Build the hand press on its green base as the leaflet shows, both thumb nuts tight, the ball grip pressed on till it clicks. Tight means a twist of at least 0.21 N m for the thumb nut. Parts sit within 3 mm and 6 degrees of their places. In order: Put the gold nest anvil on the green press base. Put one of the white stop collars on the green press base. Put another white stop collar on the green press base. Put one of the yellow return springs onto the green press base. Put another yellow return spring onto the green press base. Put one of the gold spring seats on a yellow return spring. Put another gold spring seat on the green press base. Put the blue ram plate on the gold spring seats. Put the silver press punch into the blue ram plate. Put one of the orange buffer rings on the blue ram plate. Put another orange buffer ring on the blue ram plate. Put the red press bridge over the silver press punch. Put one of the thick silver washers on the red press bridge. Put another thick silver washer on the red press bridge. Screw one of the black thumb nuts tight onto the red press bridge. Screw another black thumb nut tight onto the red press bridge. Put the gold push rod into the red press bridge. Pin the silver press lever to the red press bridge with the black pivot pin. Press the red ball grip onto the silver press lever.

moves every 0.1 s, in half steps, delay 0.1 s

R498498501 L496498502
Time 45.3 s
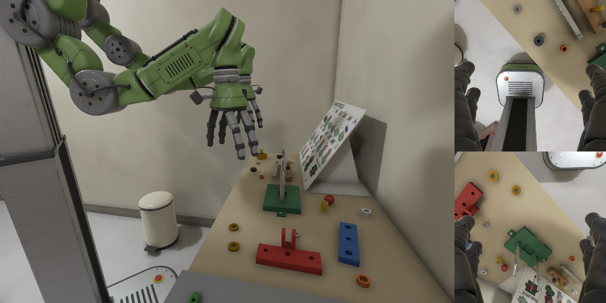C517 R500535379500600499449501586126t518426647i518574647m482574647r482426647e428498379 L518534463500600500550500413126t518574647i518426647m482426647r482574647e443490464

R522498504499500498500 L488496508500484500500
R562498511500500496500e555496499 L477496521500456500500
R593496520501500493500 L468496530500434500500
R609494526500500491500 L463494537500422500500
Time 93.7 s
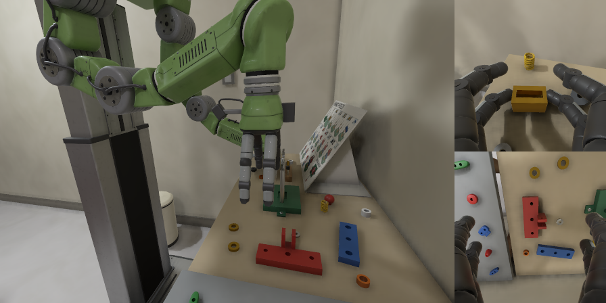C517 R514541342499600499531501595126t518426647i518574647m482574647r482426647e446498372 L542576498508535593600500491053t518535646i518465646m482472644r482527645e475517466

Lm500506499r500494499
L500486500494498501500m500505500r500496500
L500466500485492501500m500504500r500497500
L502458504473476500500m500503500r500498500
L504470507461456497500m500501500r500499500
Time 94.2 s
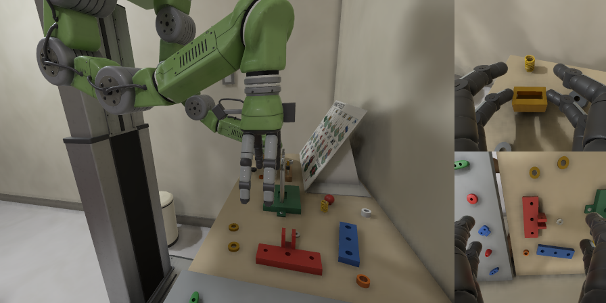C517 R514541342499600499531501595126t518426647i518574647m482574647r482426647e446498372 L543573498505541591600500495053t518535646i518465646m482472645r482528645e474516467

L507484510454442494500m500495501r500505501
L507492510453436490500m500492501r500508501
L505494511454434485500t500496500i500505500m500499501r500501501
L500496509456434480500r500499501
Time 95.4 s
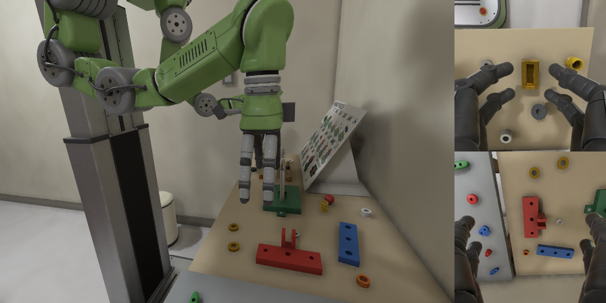C517 R514541342499600499531501595126t518426647i518574647m482574647r482426647e446498372 L542572499487599505528499596041t518529646i518472647m482472647r482528647e477515478

L498502496495468476500
hold
L498500501501496497500
hold
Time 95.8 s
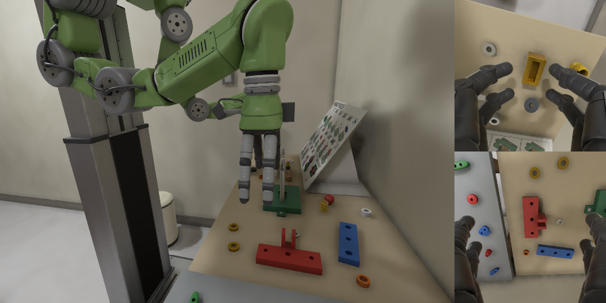C517 R514541342499600499531501595126t518426647i518574647m482574647r482426647e446498372 L542572498501600500509500600042t518529646i518471647m482472647r482529647e469519477

L497498499500500500500
L496502502500510500500
L496508504500530500500
L495518507500538500500
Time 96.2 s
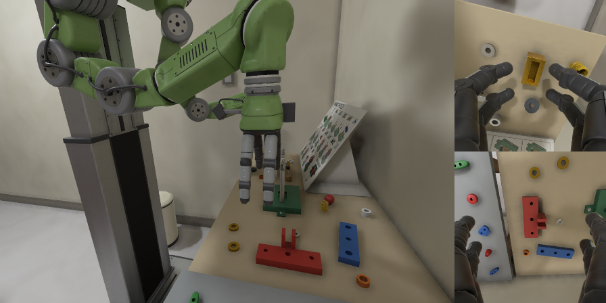C517 R514541342499600499531501595126t518426647i518574647m482574647r482426647e446498372 L542573499500600500514500599042t518529646i518471647m482472647r482529647e468519477

L493530504500530500500
L495532503500518500500
L496524500
L498514501t500495500i500506500m500506500r500494500
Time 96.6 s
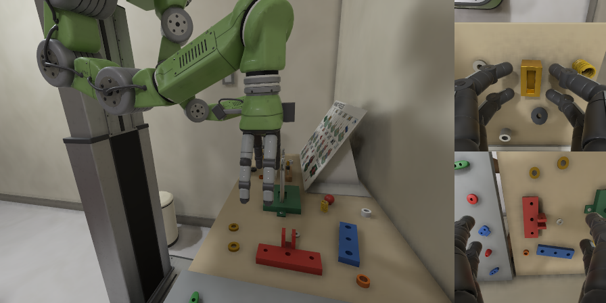C517 R514541342499600499531501595126t518426647i518574647m482574647r482426647e446498372 L542579500500600500533500595042t518529646i518471647m482472647r482529647e468520477

L498508501t500490500i500511500m500511500r500488500
L498504501t500489500i500512500m500512500r500488500
Lt500498500i500502499m500502499r500498499
Lt500494498i500510496m500510496r500490496
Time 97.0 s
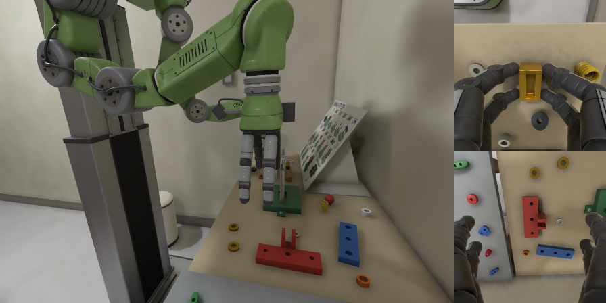C517 R514541342499600499531501595126t518426647i518574647m482574647r482426647e446498372 L541580500500600500533500595024t518520647i518480647m482480647r482520647e468520477

Lt500485494i500523490m500523490r500477490
Lt500477490i500533484m500534483r500466483
Lt500477490i500532484m500533483r500466483
hold
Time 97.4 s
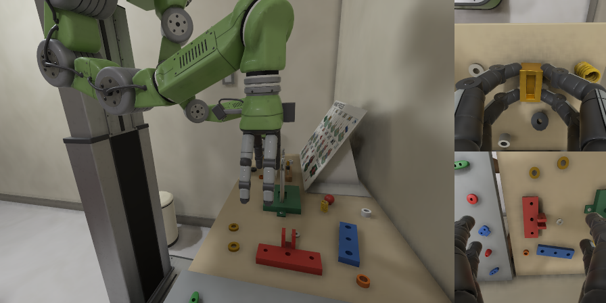C517 R514541342499600499531501595126t518426647i518574647m482574647r482426647e446498372 L541581500500600500532500595020t518518646i518483645m482483645r482518646e468520477

hold
L499498498
L499496498
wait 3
L500472500
L504444500
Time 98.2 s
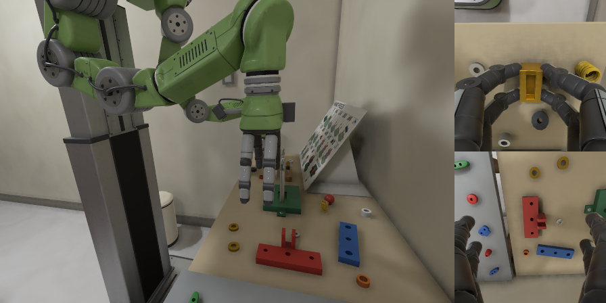C517 R514541342499600499531501595126t518426647i518574647m482574647r482426647e446498372 L541580499500600500532500595020t518518646i518483645m482483645r482518646e468520477

L512414501500504500500
L518394500500508500500
L521378503502510499500
L521374501502512499500
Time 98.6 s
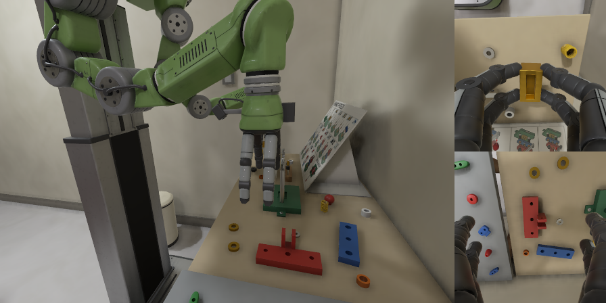C517 R514541342499600499531501595126t518426647i518574647m482574647r482426647e446498372 L545562500501600500536499593020t518518646i518483645m482483645r482518646e471516478

L518374495500514500500
L519380484502516499500
L525402452504526498500
L530430418504536496500
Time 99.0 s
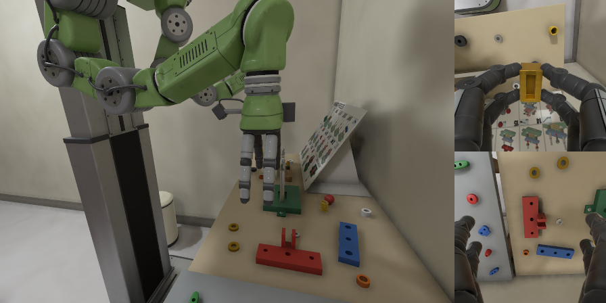C517 R514541342499600499531501595126t518426647i518574647m482574647r482426647e446498372 L549538498502600502545497589020t518518646i518483645m482483645r482518646e477504479

L525462394505540493500
L513484384504540494500
L502498378503542496500
L493500378503544501500
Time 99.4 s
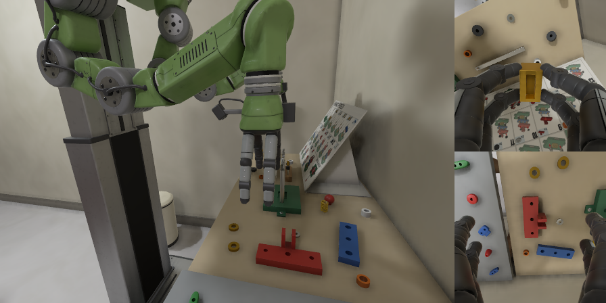C517 R514541342499600499531501595126t518426647i518574647m482574647r482426647e446498372 L554531476507600504568492573020t518518646i518483645m482483645r482518646e479499475

L484500378502544504500
L476498380503546505500
L475498378504548503500
L477496379504550498500
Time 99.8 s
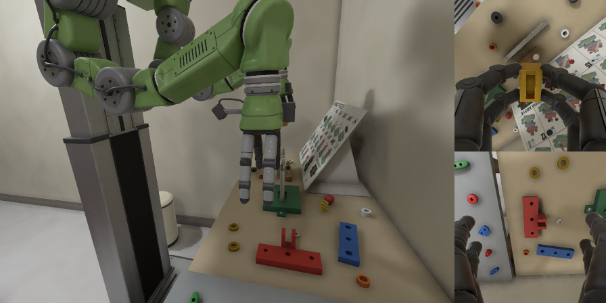C517 R514541342499600499531501595126t518426647i518574647m482574647r482426647e446498372 L551531451506600506588492547020t518518646i518483645m482483645r482518646e479498468

L476494378503550496500
L472494378500552496500
L470496378499554494500
L469498381499554494500
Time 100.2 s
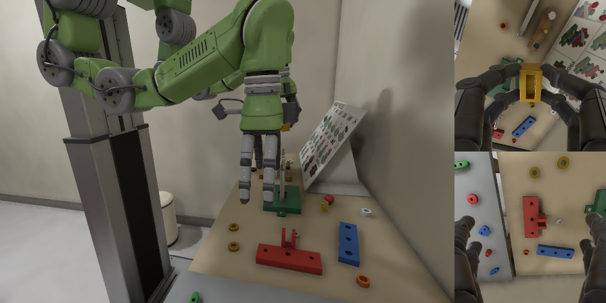C517 R514541342499600499531501595126t518426647i518574647m482574647r482426647e446498372 L546531425510599506599489512020t518518646i518483645m482483645r482518646e479497461

L469504386500554496500
L471516394498548496500
L477540420498536496500
L485558452498522496500
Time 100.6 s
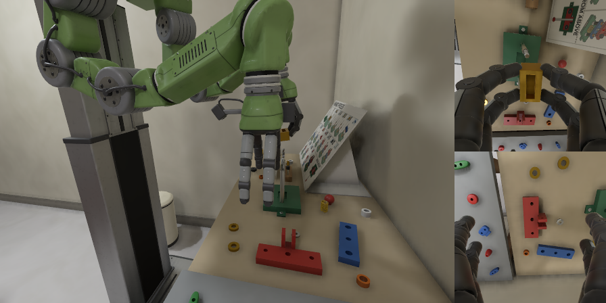C517 R514541342499600499531501595126t518426647i518574647m482574647r482426647e446498372 L541534402514599502596487477020t518518646i518483645m482483645r482518646e480499452

L493566481497510499500
L498566496
L498566505
L498566505
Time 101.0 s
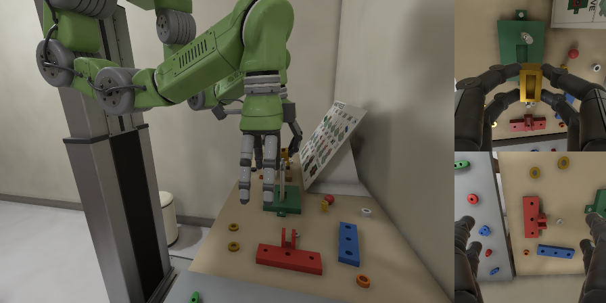C517 R514541342499600499531501595126t518426647i518574647m482574647r482426647e446498372 L539548397515599501595486470020t518518646i518483645m482483645r482518646e479506451

L498566505
L497560504
L497538504
L499512503
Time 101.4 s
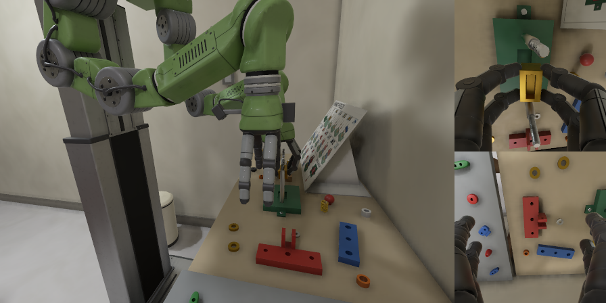C517 R514541342499600499531501595126t518426647i518574647m482574647r482426647e446498372 L539561398514599501595486471020t518518646i518483645m482483645r482518646e477511453

Le498460501
L499498503500500500500
hold
hold
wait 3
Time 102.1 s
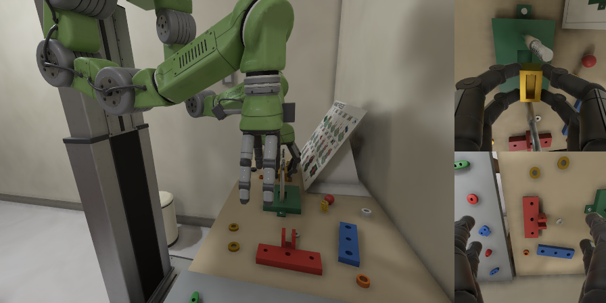C517 R514541342499600499531501595126t518426647i518574647m482574647r482426647e446498372 L539561398515599501595486471020t518518646i518483645m482483645r482518646e477512453

L499498503
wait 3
R498502501 L499502503
R498516501e502516499 L499514503e502516499
R498528501e502532499 L498526501e502530499
R496532502e502536499 L498530501e502536499
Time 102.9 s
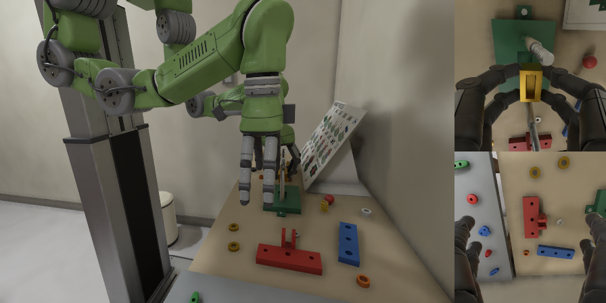C517 R514542341499600499531501595126t518426647i518574647m482574647r482426647e446499372 L539563398515599501595486471020t518518646i518483645m482483645r482518646e477513453

R498522501e502524499 L498520501e502524499
hold
hold
hold
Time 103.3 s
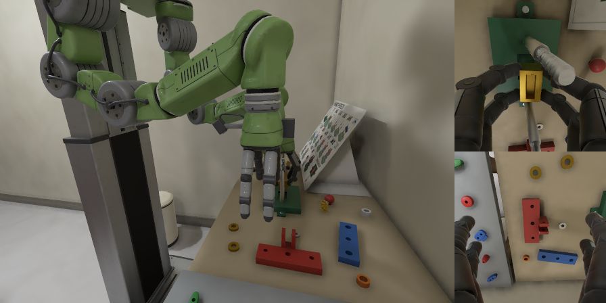C517 R514547341499600499531501595126t518426647i518574647m482574647r482426647e446505372 L539568398515599501595486471020t518518646i518483645m482483645r482518646e477518453

Lt500477489i500531485
R499498503
L501494502
L501482502
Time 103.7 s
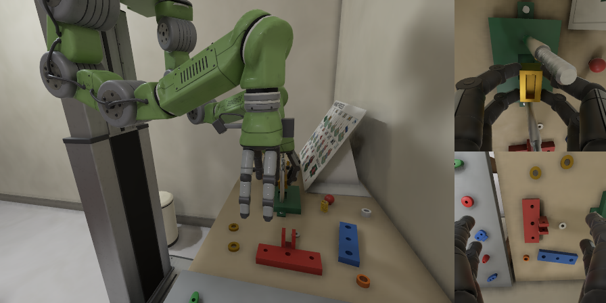C517 R514547341499600499531501595126t518426647i518574647m482574647r482426647e446504372 L539568398515599501595486471020t518518646i518483645m482483645r482518646e477518453

hold
L498508501
L496534502
L498540501
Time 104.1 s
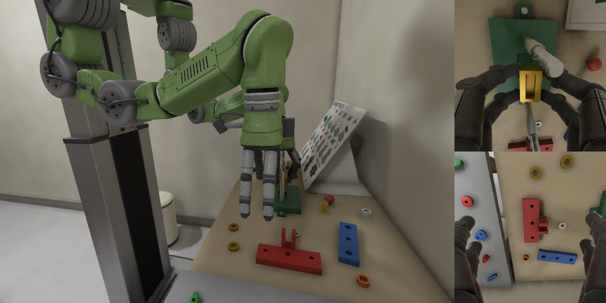C517 R514547342499600499531501595126t518426647i518574647m482574647r482426647e446504372 L539567398515599500595486471020t518518646i518482645m482483645r482518646e477518453

L499532503
L499516503
hold
hold
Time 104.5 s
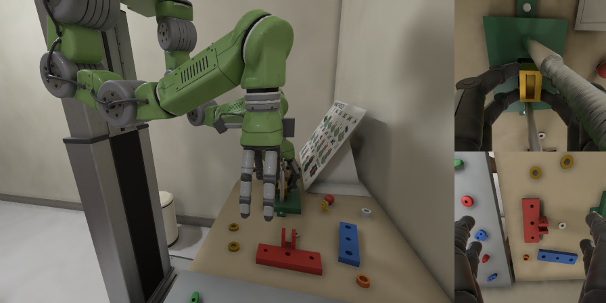C517 R514547341499600499531501595126t518426647i518574647m482574647r482426647e446504372 L539574398514599501595486471020t518518646i518482645m482482645r482518646e477520453

hold
L496500506
L497504508
L497506508
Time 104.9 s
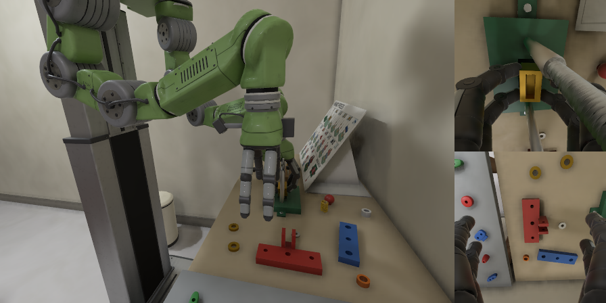C517 R514547342499600499531501595126t518426647i518574647m482574647r482426647e446504372 L539574398515599501595486471020t518518646i518482645m482482645r482518646e477520454

L497506504
L496506502
L498504501
L495502498
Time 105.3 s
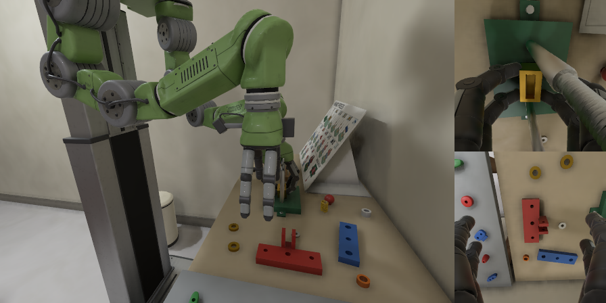C517 R514547342499600499531501595126t518426647i518574647m482574647r482426647e446504372 L539576399515599501595486471020t518518646i518482645m482482645r482518646e476521454

L490500498
L490502498
L493504499
L498506501496502506500
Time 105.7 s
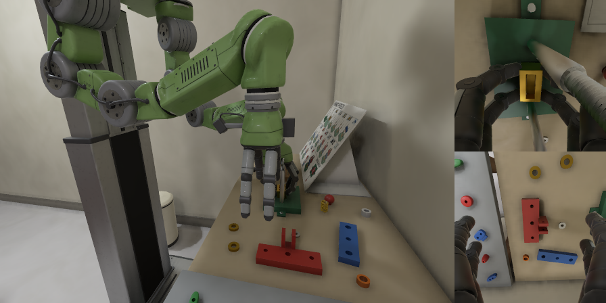C517 R514547342499600499531501595126t518426647i518574647m482574647r482426647e446504372 L539576399515599501595486471020t519518646i518483645m482483645r482518646e476521454

L504508503494502510500t500483492i500524489m500525489r500474488
Lt500494498i500509497m500509497r500491497
L501502502499500503500t500501500i500500501m500499500r500501500
Lt500501500i500499500m500499500r500501500
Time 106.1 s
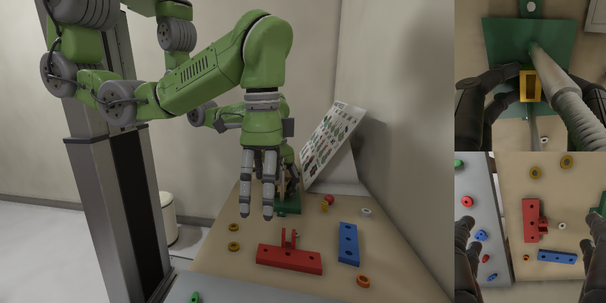C517 R514547342499600499531501595126t518426647i518574647m482574647r482426647e446504372 L539577399511599498595489470021t519519646i518482646m482482646r482519646e477521454

Lt500501500i500498500m500498500r500501500
L498500501t500501500m500498500r500501500
Lt500504500i500495500m500494500r500504500
Lt500506500i500494500m500493501r500506500
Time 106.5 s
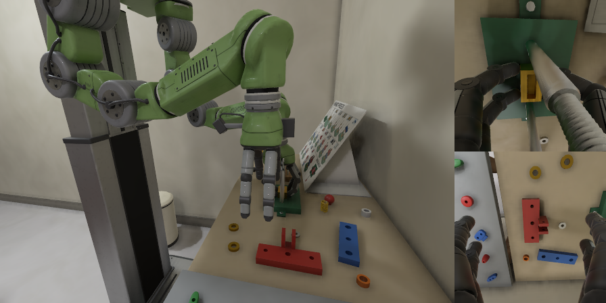C517 R514547341499600499531501595126t518426647i518574647m482574647r482426647e446504372 L539578399510599498595489470026t519522646i518480646m482480645r482522646e477521454

Lt500504500m500492501r500504500
Lm500493501
R499486507499508498500t500506500i500495500m500495500r500505500 L499480503m500493501
R501466520500522496500t500511500i500489500m500489500r500511500 L502444504
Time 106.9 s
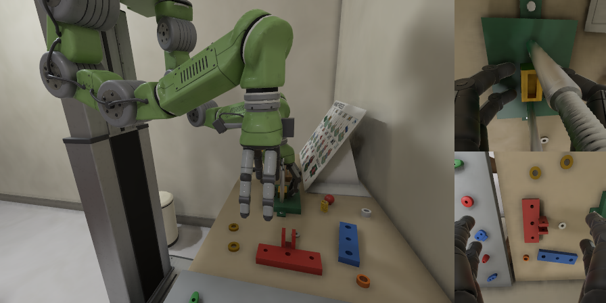C517 R514547342499600499532501595126t518426647i518574647m482574647r482426647e446504372 L539577399510599498595489470036t519526646i518474646m482474646r482526646e477521454

R503460537503544496500t500511500i500489500m500489500r500511500e494478510 L509422527500504500500i500499501m500499501e504490496
R504474552509564500500t500509500i500489500m500489500r500511500 L517432565501512502500m500502500
R505490560515578504500t500507500i500489500m500489500r500511500e503492505 L527456598500518504500m500503500
R508496561521582505500t500505500i500489500m500489500r500511500 L534478613501520506500m500503500
